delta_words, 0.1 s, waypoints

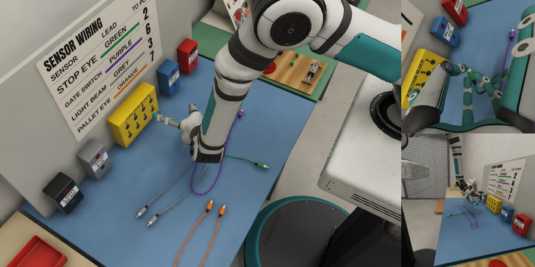R -31 847 650, -17 57 80, 12 82 -56, 18, tips 0 -16 146, 113 -37 129, 11 13 147, -11 13 147, -113 -37 129. Base. Camera 958, -1 82 58, 100 1 0

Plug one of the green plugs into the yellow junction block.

R left 23 down 2 near 3 tipaway 1 ccw 7 close 2t500500500i500500500m477498490r523497489l499500500 B500500500
